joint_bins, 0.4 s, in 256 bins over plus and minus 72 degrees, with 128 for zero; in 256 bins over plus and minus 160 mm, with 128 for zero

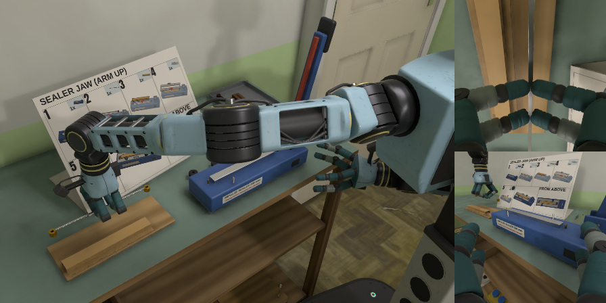R joints -29 11 -65 118 -67 -8 135, 205 196 93, 56 83 -1, 83 -56 1, 112, tips 19 -66 131, 19 66 131, -19 66 131, -19 -66 131. L joints 37 100 -64 61 -69 71 -24, 271 721 59, 0 0 -100, 96 28 0, 0, tips 19 8 108, 19 -8 108, -19 -8 108, -19 8 108. Torso joints 653. Base. Camera -430 750 757, 71 -33 -62, -39 -92 4

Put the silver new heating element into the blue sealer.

128 128 128 128 128 128 128 255 128 128 128 128 128 128 128 128 128 128 128 128 136 139 123 150 126 128 139 0 128 128 128 128 128 128 128 128 128 128 128 128 128 128 128 128
